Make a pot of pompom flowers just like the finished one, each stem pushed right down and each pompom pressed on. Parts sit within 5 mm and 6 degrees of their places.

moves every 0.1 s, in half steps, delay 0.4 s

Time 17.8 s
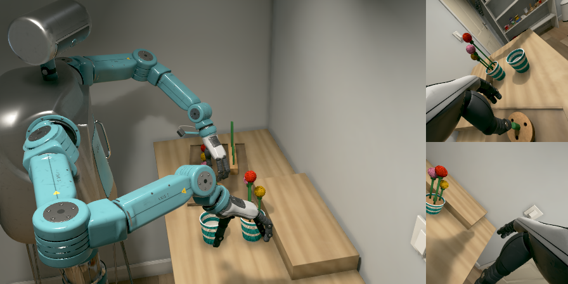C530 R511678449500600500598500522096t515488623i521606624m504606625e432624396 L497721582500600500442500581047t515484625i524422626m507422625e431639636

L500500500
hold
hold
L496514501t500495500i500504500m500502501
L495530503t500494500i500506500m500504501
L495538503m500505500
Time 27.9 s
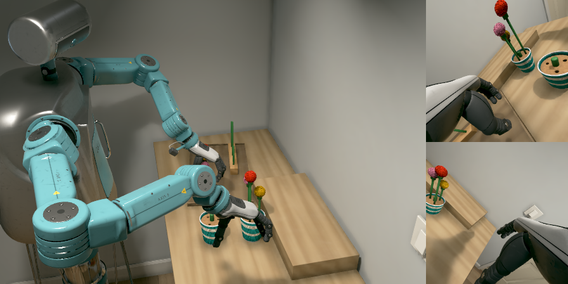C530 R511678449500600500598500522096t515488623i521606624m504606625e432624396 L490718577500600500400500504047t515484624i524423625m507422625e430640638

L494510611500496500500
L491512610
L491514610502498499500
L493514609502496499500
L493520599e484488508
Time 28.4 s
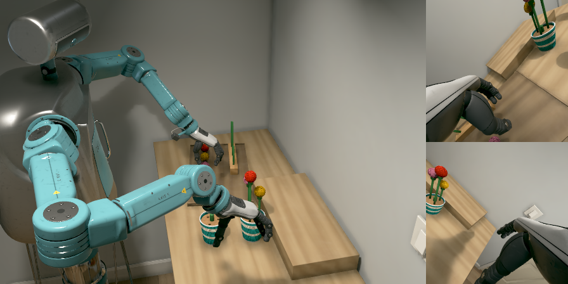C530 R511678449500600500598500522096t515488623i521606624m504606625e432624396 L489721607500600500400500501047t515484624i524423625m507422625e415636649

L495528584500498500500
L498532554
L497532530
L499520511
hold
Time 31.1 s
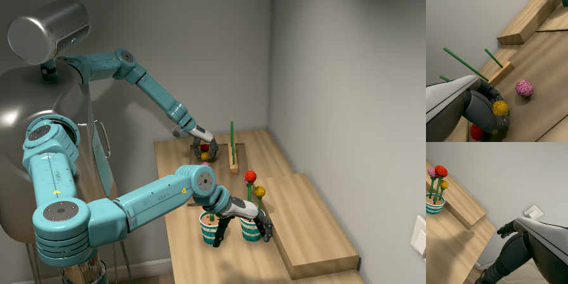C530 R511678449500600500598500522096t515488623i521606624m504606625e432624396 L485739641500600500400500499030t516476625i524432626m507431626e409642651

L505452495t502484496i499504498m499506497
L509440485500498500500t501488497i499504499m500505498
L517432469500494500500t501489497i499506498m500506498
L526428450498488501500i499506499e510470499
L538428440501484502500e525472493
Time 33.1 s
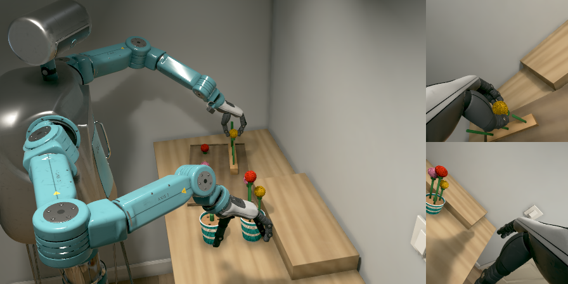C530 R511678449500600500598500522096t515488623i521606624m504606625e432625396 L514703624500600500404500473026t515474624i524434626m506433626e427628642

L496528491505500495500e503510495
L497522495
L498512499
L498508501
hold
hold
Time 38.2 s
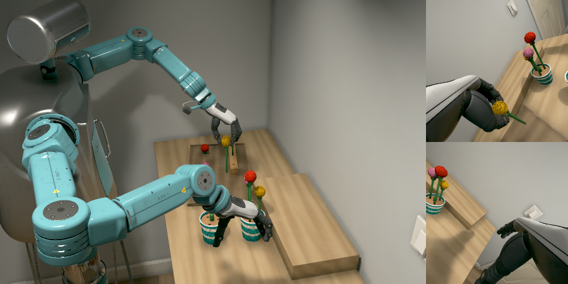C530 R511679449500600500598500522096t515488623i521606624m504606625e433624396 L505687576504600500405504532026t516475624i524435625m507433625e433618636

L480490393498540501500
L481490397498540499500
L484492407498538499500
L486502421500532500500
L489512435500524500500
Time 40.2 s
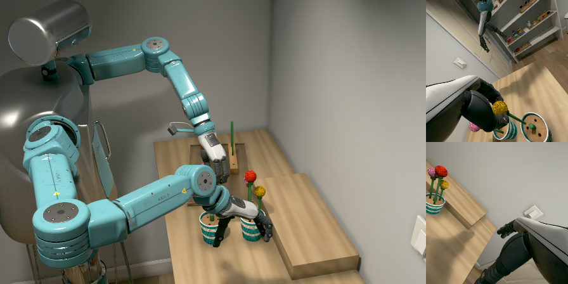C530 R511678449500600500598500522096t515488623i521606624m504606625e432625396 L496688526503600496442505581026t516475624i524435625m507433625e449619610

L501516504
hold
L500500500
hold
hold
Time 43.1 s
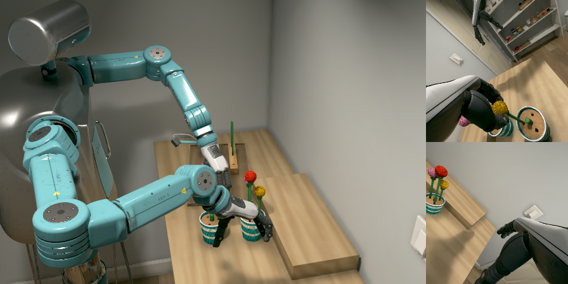C530 R511678449500600500598500522096t515488623i521606624m504606625e432625396 L498701528503600495441506581026t516475624i524435625m507433625e450628609

Lt500486497i499507498m500506499
Lt500484496i499508497m500507498
hold
Li498507498
Lt502485496
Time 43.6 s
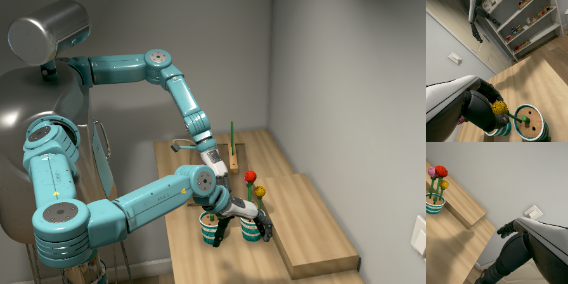C530 R511678449500600500598500522096t515488623i521606624m504606625e432625396 L498703528504600495442506581026t516475624i524435625m507433625e450630609

hold
Lt502489498i499506499m499506499
Lt500496499i500502499m500502499
Lt500501500i501500500m500499500
Lt500501500i500499500
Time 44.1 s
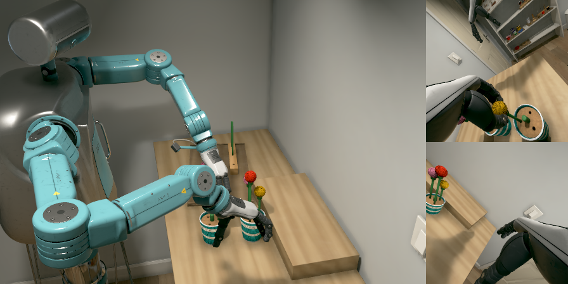C530 R511678449500600500598500522096t515488623i521606624m504606625e432625396 L498703528504600495441506581025t514474624i523435625m507433625e450630609

Lt500502500i500498500m500498500
Lt500502500i500497500m500497500
L500500500t500506500i500493500m500494500
Lt500507500i500491500m500492500
Li500492500m500493500
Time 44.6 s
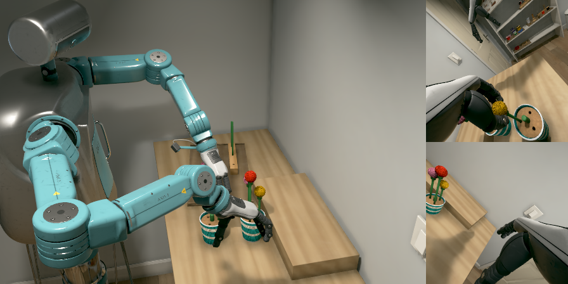C530 R511678449500600500598500522096t515488623i521606624m504606625e432625396 L498704528504600496442506581028t514476624i524434625m507432625e450630609

Lt501504500
hold
Li500499500
hold
hold
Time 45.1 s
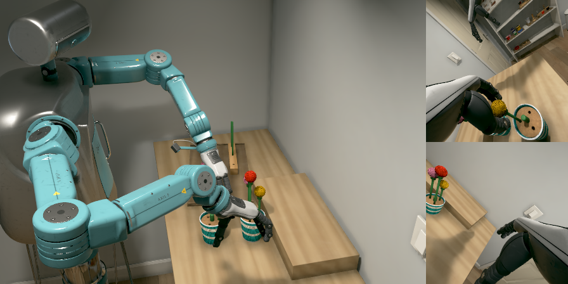C530 R511678449500600500598500522096t515488623i521606624m504606625e432625396 L498704528504600496442506581044t514483624i524424625m507423625e450630609

hold
L501482502
L499462502e499468504
L500450508
L499450519500498500500
L494470547501488502500
L491492575502478501500
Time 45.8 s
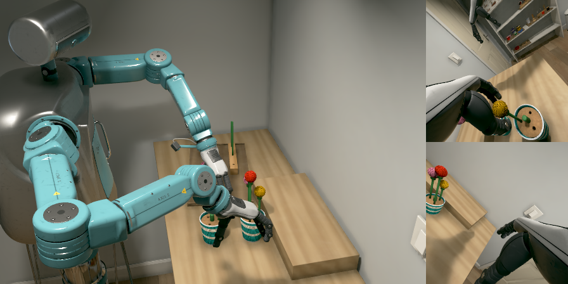C530 R511678449500600500598500522096t515488623i521606624m504606625e432625396 L498700528504600495442506581047t515484624i524423625m507422625e450627609

L487514594501472502500
L485528601501470502500
L484536604501468502500e456518567
L486538603501470502500
L487538601501470502500
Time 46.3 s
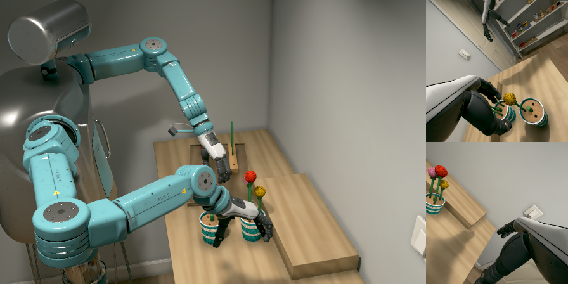C530 R511678449500600500598500522096t515488623i521606624m504606625e432624396 L496694543504600497431505572047t515484624i524423625m507422625e444622621

L488540602503470503500
L489540602503470503500
L491538601501470502500
L489536602501470502500e448514538
L488536604502472501500e449510534
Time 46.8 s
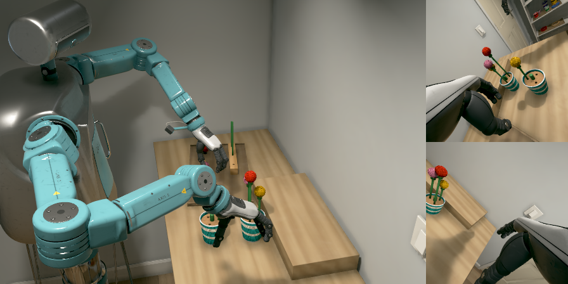C530 R511678449500600500598500522096t515488623i521606624m504606625e432625396 L492704570503600498414504550047t515484624i524423625m507422625e431629638

L486538605502472501500e450514530
L486540603501470502500e451518527
L485540601501468502500e454518522
L484542597502468501500e461518516
L487542584502474501500e471516510
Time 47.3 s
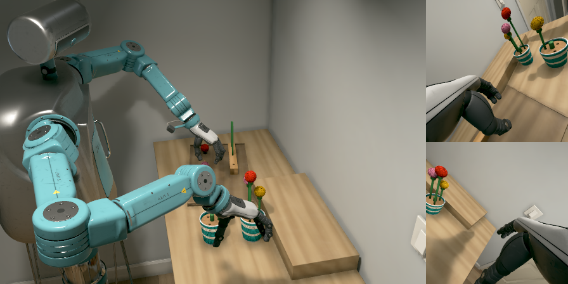C530 R511678449500600500598500522096t515488623i521606624m504606625e432624396 L489714598502600499403502525047t515484624i524423625m507422625e417634648

L491544568501480502500e483518505
L497542542e494518500
L497536519e501518498
L500520506e501510498
Le499504498
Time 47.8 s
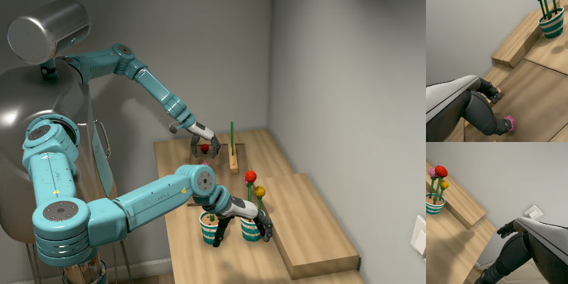C530 R511678449500600500598500522096t515488623i521606624m504606625e432624396 L486725621500600500400500500047t515484624i524423625m507422625e408638652

hold
hold
hold
hold
L498518501
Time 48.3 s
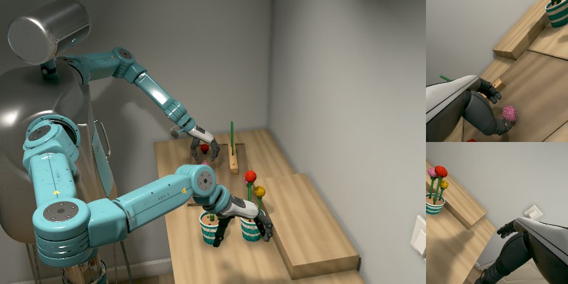C530 R511678449500600500598500522096t515488623i521606624m504606625e432624396 L486730624500600500400500499047t515484624i524423625m507422625e408641652

L498538501
L498544499
L499536498
L500520500
hold
hold
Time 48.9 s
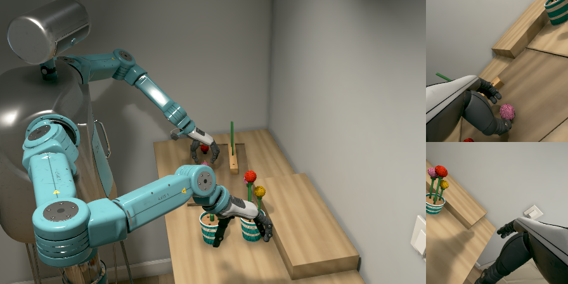C530 R511678449500600500598500522096t515488623i521606624m504606625e432624396 L485735624500600500400500499047t515484624i524423625m507422625e409644650

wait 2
Lt500495500i500504500m500505500
hold
Lt500495500i500504500m500505500
Lt500496500i500504500m500505500
Lt500496500i500504500m500505500
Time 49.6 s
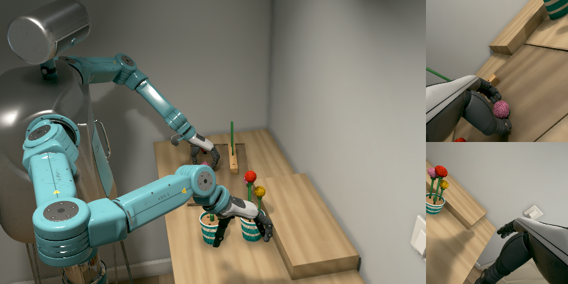C530 R511678449500600500598500522096t515488623i521606624m504606625e432624396 L485739624500600500400500499046t515484624i524423625m507423625e410646650

Li500504500m500505500
Lt500496500i500504500m500505500
Lt500496500i500504500m500505500
L500490500t500501500i500504500m499500500
L500474500t500497499i499500500m500502499
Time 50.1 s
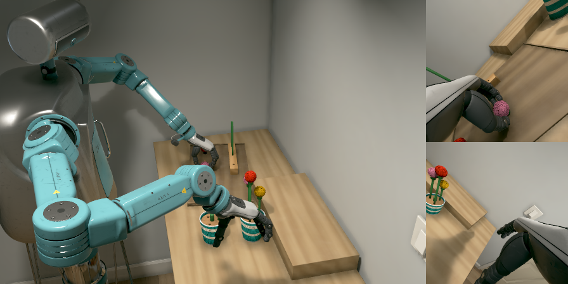C530 R511678449500600500598500522096t515488623i521606624m504606625e432624396 L485739624500600500400500499032t515477624i524430625m507431625e410646650

L502454506500498500500t500491498i499502499m500504498
L505438519t501484497i499504499m500507498e490456517
L512430536500494500500t501489498i500504499m500506498e490450517
L519430555500486500500t501489498i500505499e489452513
L526430568500482500500m499507498
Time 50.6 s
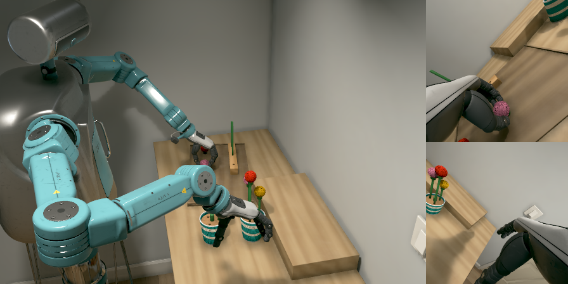C530 R511678449500600500598500522096t515488623i521606624m504606625e432624396 L486734624500600500400500499029t515476624i523432625m507433625e408643651

L532430574500482500500
L540430572500482500500t500488498i499506499
L547428568500482500500t500488497
L557430560500482500500
L567430551500482500500
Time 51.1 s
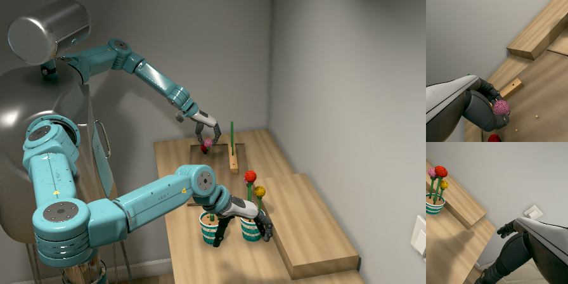C530 R511678449500600500598500522096t515488623i521606624m504606625e432624396 L491715639500600500401500487027t516475624i524432625m506434625e406631654

L569438544502482499500
L569450536502482499500t500487497
L556472525502486499500i499507498m500507497e554494469
L537498515500492500500t500486496m500508497e541502475
L519510508
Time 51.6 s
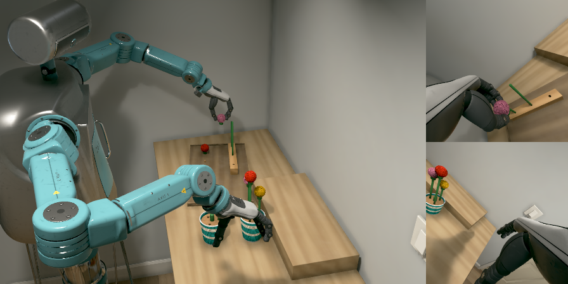C530 R511678449500600500598500522096t515488623i521606624m504606625e432624396 L506697654500600500404500471027t516475624i524432625m506434625e414625651

L505508505
L501504502502500499500
hold
hold
hold
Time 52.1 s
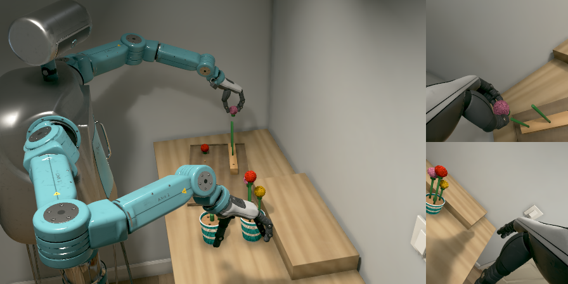C530 R511678449500600500598500522096t515488623i521606624m504606625e432625396 L515695658500600500407500464026t516475624i524433625m506434625e423626645

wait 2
L493512504
L485524506
L487528505
L494524502
L498514499
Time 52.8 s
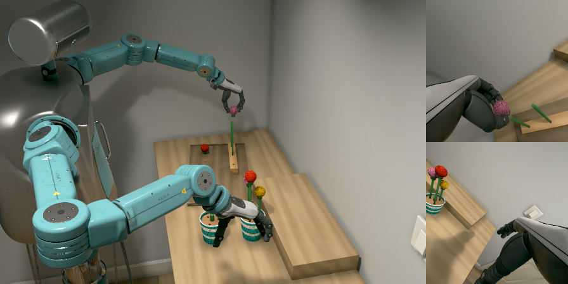C530 R511678449500600500598500522096t515488623i521606624m504606625e432625396 L515695658500600500407500465026t515475624i524433625m506434625e423626646

hold
L500500500
hold
hold
hold
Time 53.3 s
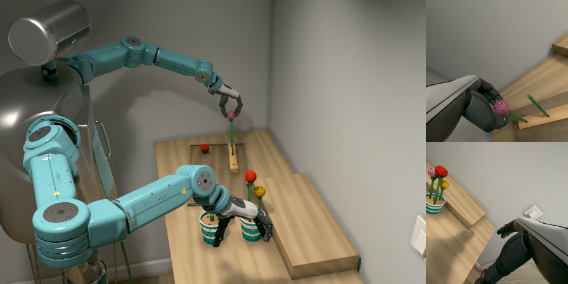C530 R511678449500600500598500522096t515488623i521606624m504606625e432625396 L513701659500600500407500465026t515475624i524433625m506434625e422628646

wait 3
L502502501
L505504503
L505508505
L505510505
L501512504
L500514500
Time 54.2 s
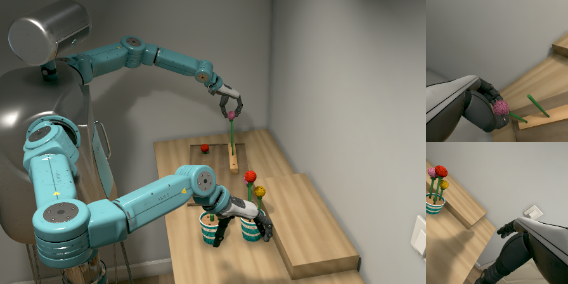C530 R511678449500600500598500522096t515488623i521606624m504606625e432625396 L513701659500600500407500464026t515475624i524433625m506434625e422629646

L499514498
L499512498
L498508499
hold
L498506501
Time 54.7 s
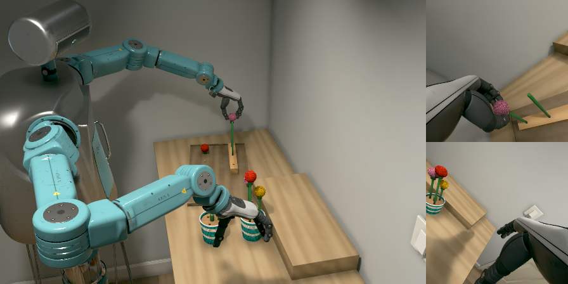C530 R511678449500600500598500522096t515488623i521606624m504606625e432625396 L514704659500600500407500464026t515475624i524433625m506434625e423631645

L500504500
L500496500
L500486500
L501474502t499486497m500507498
L501466502
L500458500
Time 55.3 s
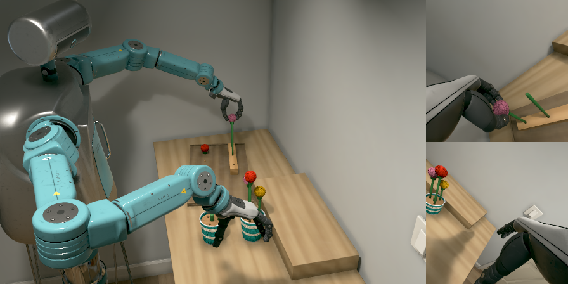C530 R511678449500600500598500522096t515488623i521606624m504606625e432625396 L514704659500600500407500465026t515475624i524433625m506434625e423631645

L498454499e493472506
L498460499
L498468501
L500484500
hold
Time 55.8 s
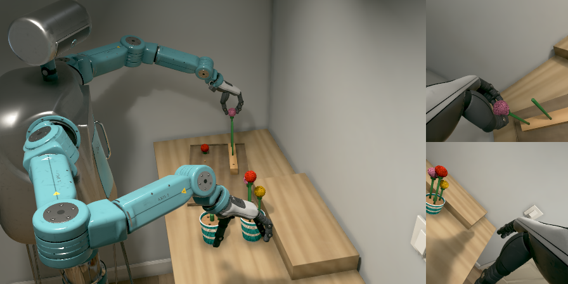C530 R511678449500600500598500522096t515488623i521606624m504606625e432624396 L514695659500600500407500465026t514475624i524433625m506434625e421626646

hold
hold
L497478488
L490460471500502500500
L481454445500510500500
L473464420500516500500t502486496
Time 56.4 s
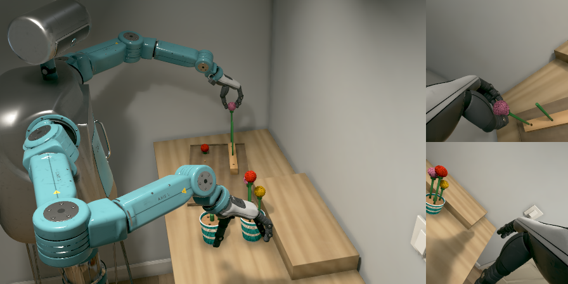C530 R511678449500600500598500522096t515488623i521606624m504606625e432624396 L514691659500600500407500464026t514475624i524433625m506434625e421624647

Re500502500 L467476405498520501500e472478513
L465488398498520501500e480482509
L464494396499520502500e487488505
L466494393498520501500e496492501
L468494393498520501500e503492497
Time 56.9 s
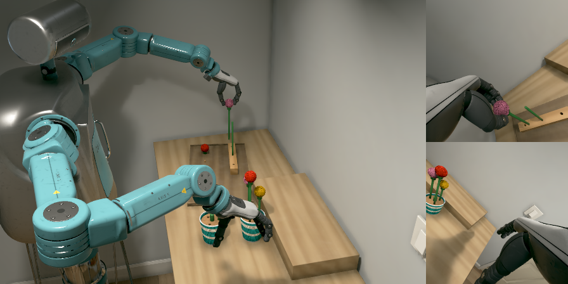C530 R511678449500600500598500522096t515488623i521606624m504606625e432624396 L509682646501600501404501472026t515474624i524433625m506434625e414618650

L470494392498520501500e511490493
L470492394499520502500
L473492396498520501500
L478492394498518501500
L482494391498518501500e542486470
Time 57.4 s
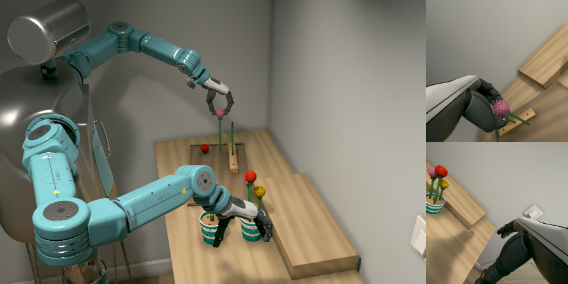C530 R511679449500600500598500522096t515488623i521606624m504606625e432624396 L500680618501600500401501490026t515474624i524433625m506434625e413615650

L484494391500520500500
L486492392500520500500
L490488391498520501500
L492492390498520501500
L496492391498520501500e557490440
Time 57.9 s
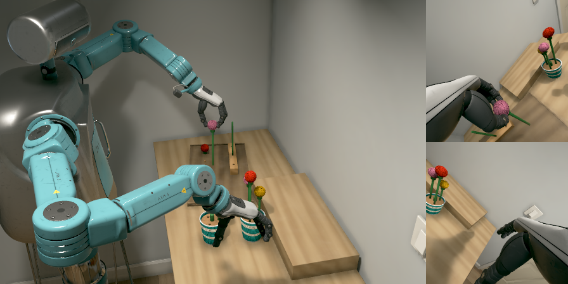C530 R511679449500600500598500522096t515488623i521606624m504606625e432625396 L494678590500600499400501507026t515474624i524433625m506434625e423613644

L500492390500520500500e555488434
L500494390500520500500e552492431
L497498393498520501500e546498430
L497502402498518499500
L497516416498516501500
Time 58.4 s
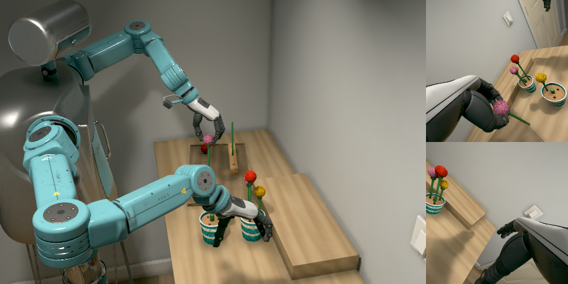C530 R511678449500600500598500522096t515488623i521606624m504606625e433624396 L492675561500600499403500525026t515474624i524433625m506434625e437610630

L497524443
L498528469499504498500
L499518490
hold
hold
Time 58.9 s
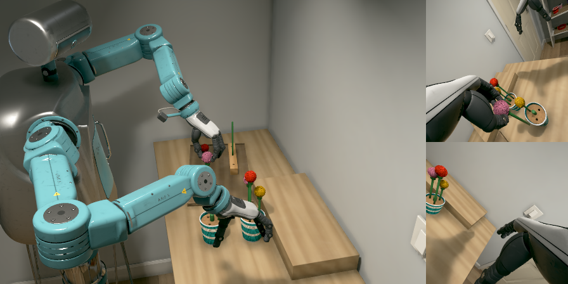C530 R511678449500600500598500522096t515488623i521606624m504606625e432625396 L491677535499600498409500541026t515474624i524433625m506434625e447612613

L500500500
hold
hold
hold
hold
hold
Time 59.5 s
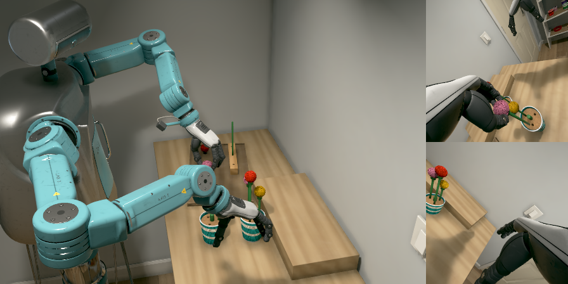C530 R511678449500600500598500522096t515488623i521606624m504606625e432625396 L491680533500600498409501541026t515474624i524433625m506434625e448614612

L495512497499500498500
L490524494
L490528494499500498500
L495522495
L498512499
L500504500
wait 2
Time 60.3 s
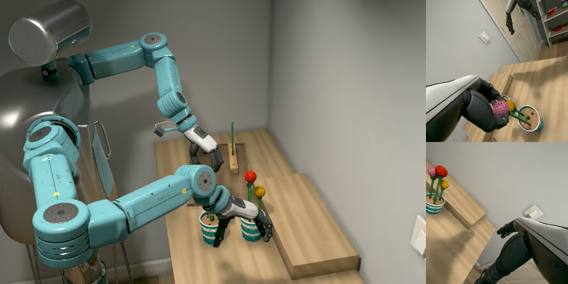C530 R511678449500600500598500522096t515488623i521606624m504606625e432625396 L489685532502600498409502541026t515474624i524433625m506434625e448617612

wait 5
L502502499
L504502501
hold
hold
hold
hold
